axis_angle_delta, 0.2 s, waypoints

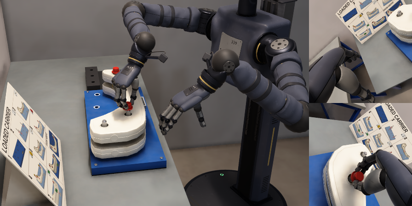R 591 35 181, 0 0 -100, 95 30 0, 20, tips 15 29 124, 23 63 126, 7 64 125, -10 42 58, -22 41 52. L 579 355 257, 0 0 -100, -94 35 0, 96, tips 15 12 123, 21 -106 124, 4 -106 125, -13 -107 122, -28 -104 102. Base. Camera 1198 1229 903, -45 -76 -47, -86 51 1

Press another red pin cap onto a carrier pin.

right position: 0.1 0.2 -0.4; rotation: -0.24 -0.14 -0.96 0.9; gripper: 0.5; thumb: 0.0 0.9 -0.2; index: 0.0 -0.3 -0.1; middle: 0.0 -0.3 -0.1; ring: 0.0 0.1 0.0; little: 0.1 0.0 0.1
left position: 0.0 -0.1 0.0; rotation: 0.30 -0.36 0.89 0.5
base: 0.0 0.0 0.0
